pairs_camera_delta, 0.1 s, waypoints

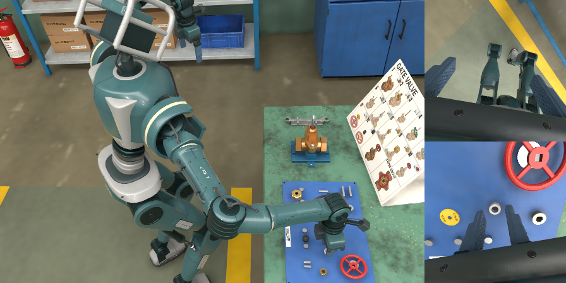R 343 314 1269, 9 68 72, 9 72 -69, 30. L -79 -332 1582, 9 68 72, 53 58 -62, 110. Base. Camera 1196, -9 -68 -72

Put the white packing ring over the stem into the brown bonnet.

R: position x=+1 y=+3 z=+5 | L: position x=+0 y=+0 z=-1 | base forward=+0 left=+0 turn_left=+0.0
